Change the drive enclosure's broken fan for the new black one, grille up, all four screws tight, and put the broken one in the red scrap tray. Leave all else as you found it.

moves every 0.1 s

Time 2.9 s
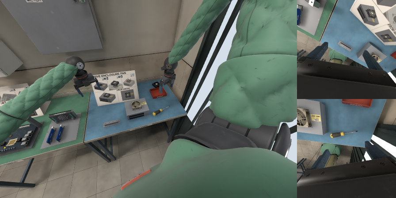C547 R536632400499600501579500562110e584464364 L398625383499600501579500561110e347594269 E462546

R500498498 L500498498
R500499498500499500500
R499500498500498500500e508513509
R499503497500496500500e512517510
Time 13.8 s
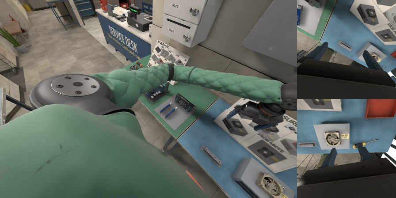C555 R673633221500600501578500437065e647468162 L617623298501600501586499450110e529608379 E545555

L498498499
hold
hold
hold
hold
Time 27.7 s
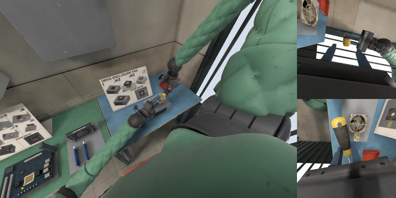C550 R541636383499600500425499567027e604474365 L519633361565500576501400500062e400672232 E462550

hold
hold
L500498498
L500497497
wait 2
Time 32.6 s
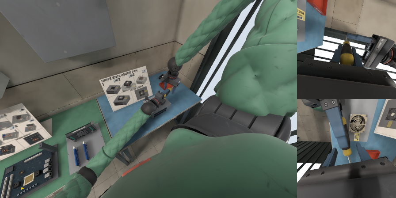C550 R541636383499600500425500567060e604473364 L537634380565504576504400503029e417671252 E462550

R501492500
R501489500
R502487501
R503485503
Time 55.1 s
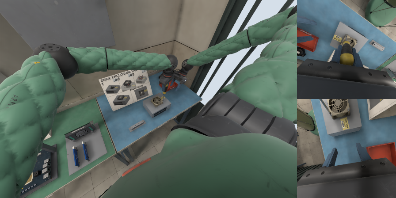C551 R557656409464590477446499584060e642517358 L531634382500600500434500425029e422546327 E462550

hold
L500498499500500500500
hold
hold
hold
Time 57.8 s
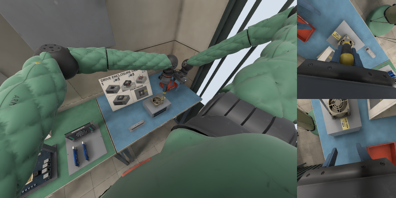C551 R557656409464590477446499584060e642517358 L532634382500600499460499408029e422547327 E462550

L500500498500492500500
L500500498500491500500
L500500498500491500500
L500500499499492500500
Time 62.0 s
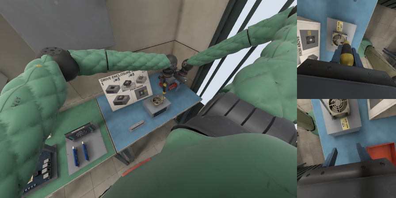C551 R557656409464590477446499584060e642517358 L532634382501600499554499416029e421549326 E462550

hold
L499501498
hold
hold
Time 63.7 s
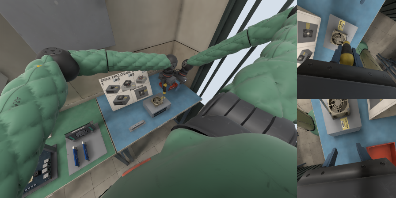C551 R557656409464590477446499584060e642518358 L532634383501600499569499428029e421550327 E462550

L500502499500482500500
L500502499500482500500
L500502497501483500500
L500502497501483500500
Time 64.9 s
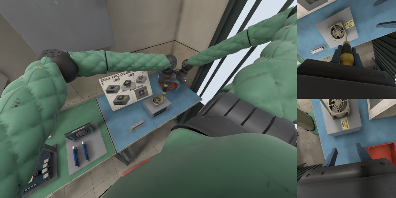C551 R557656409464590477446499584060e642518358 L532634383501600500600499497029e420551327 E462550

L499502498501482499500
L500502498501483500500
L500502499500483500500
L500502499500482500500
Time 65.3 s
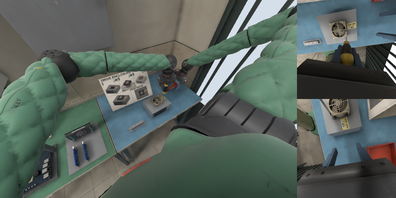C551 R557656409464590477446499584060e642518358 L532634383501600501598498522029e420551327 E462550

R500498499 L500502497501482500500
L500502497501483500500
L500502499500483500500
L498502499500483499500
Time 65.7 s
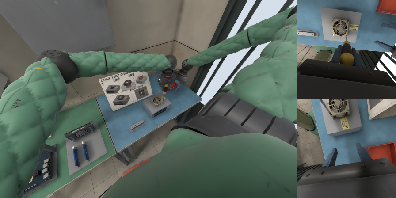C551 R557656409464590477446499584060e642518358 L532634383501600501589498546029e420552326 E462550

L500502499500482500500
L500502499500482500500e503527500
L500502497501482500500e501547498
L499502497501482499500e499558495
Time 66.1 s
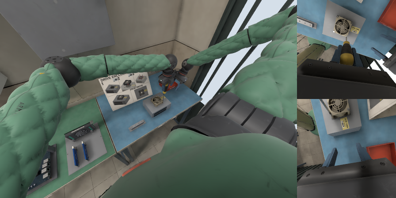C551 R556656409464590477446499584060e642517358 L532633383500600502574498567029e418560326 E462550

L499502498500483499500e504557494
L499502498500483499500e507559493
L499502498500483498500e511560491
L499501498500483498500e515558489
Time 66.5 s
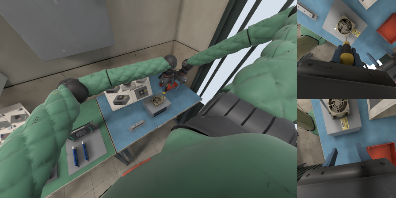C551 R556655409464590477446499584060e642517358 L531634383500600503555498584029e418582322 E462550

L501501499499482499500e520556487
L501501499499482499500e524556486
L500501498500483499500e525554484
L498499499500489498500e525548484
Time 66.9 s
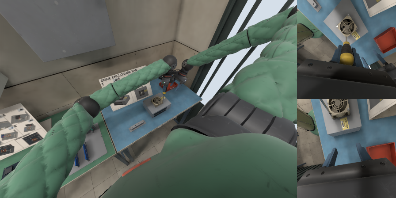C551 R557656409464590477446499584060e642518358 L531634383499600502532498595029e425605316 E462550

L498498499500498498500e526541485
L499497499500503499500e522528490
L500497497501505500500
hold
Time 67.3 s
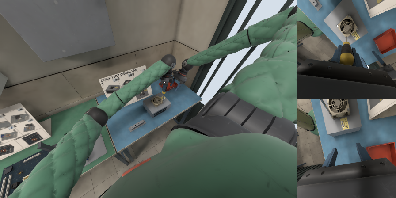C551 R556655409464590477446499584060e642517358 L530633383500600502533498594029e431617312 E462550

L500496498
hold
L500495498
hold
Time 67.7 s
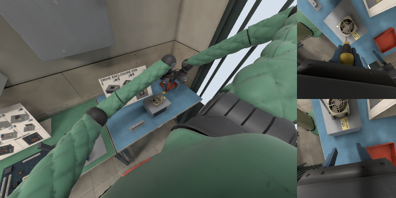C551 R556656409464590477446499584060e642517358 L530633383500600502534498594029e431616312 E462550

hold
hold
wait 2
Le503492504
L500498500499500500500
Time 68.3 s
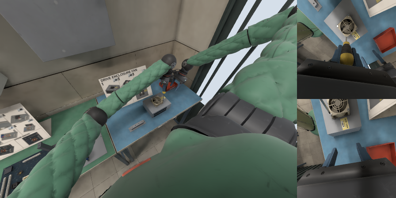C551 R556656409464590477446499584060e642517358 L530633383500600502534498594029e431616312 E462550

L500498500499505500500e498484508
L500498497500520500500e492477511
L499497498500534500500
L499498498500539500500
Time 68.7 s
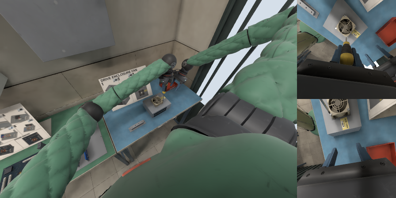C551 R556656409464590477446499584060e642517358 L530632383500600502558498582029e427608315 E462550

L499499498500541500500
L499498499500542500500e497479508
L500497498500544500500
L499498498500545500500
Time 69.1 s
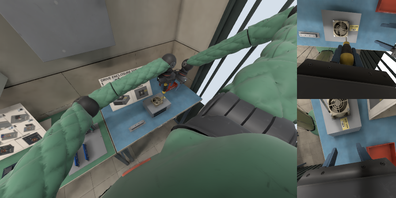C551 R556656409464590477446499584060e642517358 L531633383501600501595499532029e423601318 E462550

L500498499500546500500
L499498498500546500500
L500497498500547500500
L499498499500546500500e503481507
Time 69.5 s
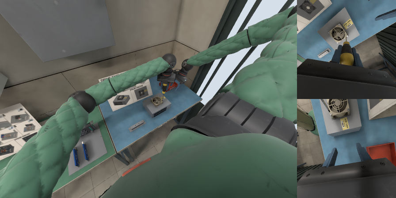C551 R556656409464590477446499584060e642517358 L531633383502600500594498465029e421594320 E462550

L501498499500546501500
L500498497501546500500
L500498496501546500500
L499498499500545500500
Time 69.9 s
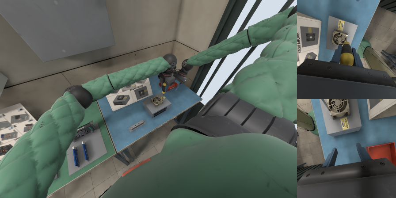C551 R556656409464590477446499584060e642517358 L531633382501600500551499414029e419587321 E462550

L500497499500547501500
L499498499500546500500e505485505
L500498499500545500500
L499498499500546500500
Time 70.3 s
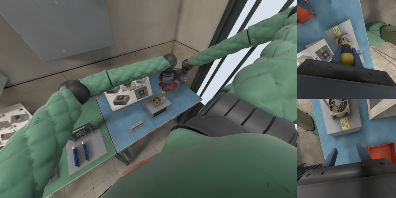C551 R557656409464590477446499584060e642517358 L531632382500600499485499401029e419580323 E462550

L500499497501546500500
L499498498501545500500
L499498499500545500500
L500498498500546500500
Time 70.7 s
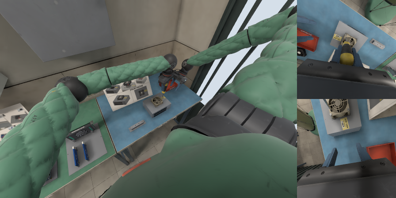C551 R557656409464590477446499584060e642517358 L530633382500600500426499432029e418577323 E462550

L500498499500546500500e507500502
L501498498501545501500
L500498497501545500500
L500498499500547500500
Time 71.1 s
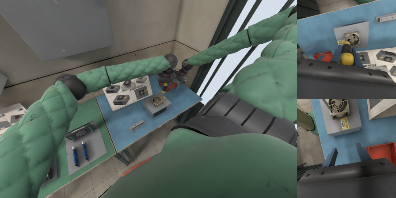C551 R557655409464590477446499584060e642517358 L530632382499600501400499494029e417574324 E462550

L499498499500546500500
L500498498500532500500
L500498498500515500500
hold
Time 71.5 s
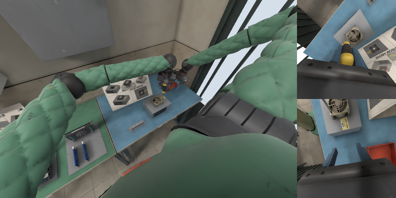C551 R557655409464590477446499584060e642517358 L530632382499600501408499540029e417572324 E462550

hold
hold
hold
hold
L500498499
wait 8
L500499498
L500500498
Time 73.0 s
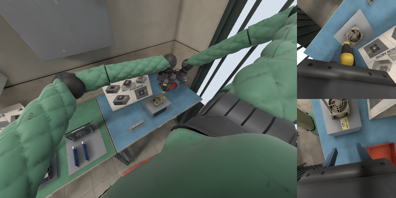C551 R557655409464590477446499584060e642517358 L530632383499600501408499540029e417572324 E462550

L500501498
hold
L500500498
L500501498
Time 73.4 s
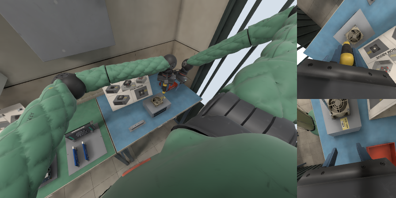C551 R557655409464590477446499584060e642517358 L530633383499600501408499540029e417573324 E462550

L500501498
L500500499
L500501499
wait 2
L500501498
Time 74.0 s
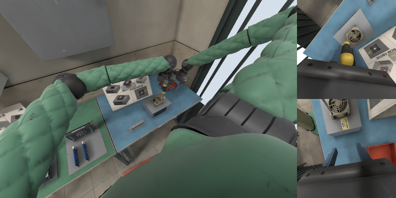C551 R557655409464590477446499584060e642517358 L530634383499600501408499540029e418573324 E462550

hold
hold
L500502498
L500502498500497500500
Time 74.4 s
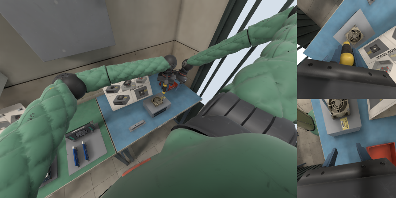C551 R557655409464590477446499584060e642517358 L530634383499600501408499539029e418573324 E462550

L500502498500486500500
L498502498500475499500
L498502498500470499500
L499502498500470500500
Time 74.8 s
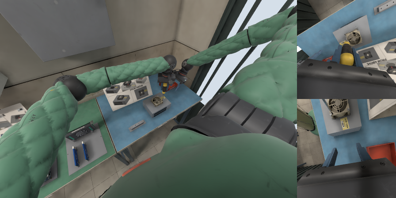C551 R557655409464590477446499584060e642517358 L530634383499600501400499506029e417575324 E462550

L499502498500471500500
L499502498500470500500
L499502498500471500500
L500502498500471501500
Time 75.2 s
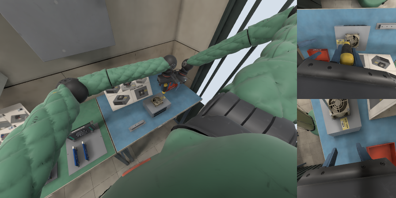C551 R557655409464590477446499584060e642517358 L530634382500600501407500464029e418579323 E462550

L499502499499470500500
L499502499499470500500
L499502497500470500500
L499502497500470500500
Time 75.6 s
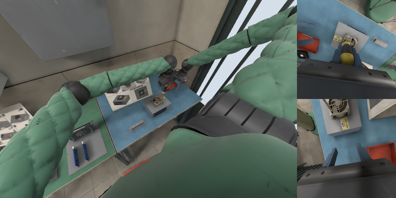C551 R556655409464590477446499584060e642517358 L531634382500600501431500428029e419582323 E462550

L499502498499470500500
L499503498499470500500
L499502498499470500500
L499502498499471500500
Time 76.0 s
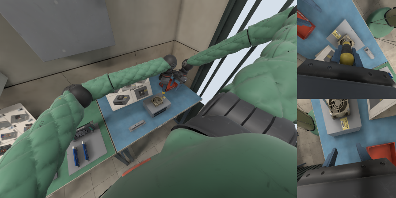C551 R557655409464590477446499584060e642517358 L531634383500600500468500405029e420586322 E462550

L500502499499471500500
L500502499499470500500
L500503497500469500500
L500502497500470500500
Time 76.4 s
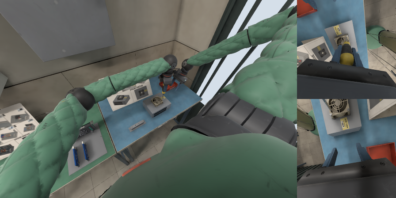C551 R557655409464590477446499584060e642517358 L531634383500600501511501401029e421591321 E462550

L498502498499471499500
L498502498499470499500
L499502499499470500500
L500503499499470500500
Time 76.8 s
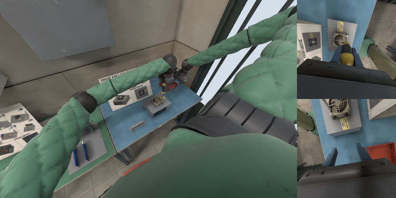C551 R557655409464590477446499584060e642517358 L531634383500600500552499415029e423595320 E462550

L499502497500471499500
L499502497500471499500
L499502498499470499500
L499503498499470499500
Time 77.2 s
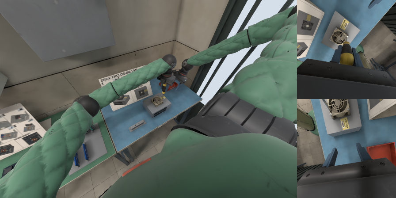C551 R557655409464590477446499584060e642517358 L531634383501600500583500444029e424601318 E462550

L499503497500470499500
L499502499499470499500
L499502499499470499500
L500502499499470500500
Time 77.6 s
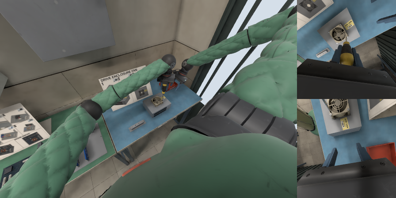C551 R557655409464590477446499584060e642517358 L530634384501600501599499485029e426607316 E462550

L500503498500470500500
L499502498500471499500
L499502498500471499500
L500502498500470499500
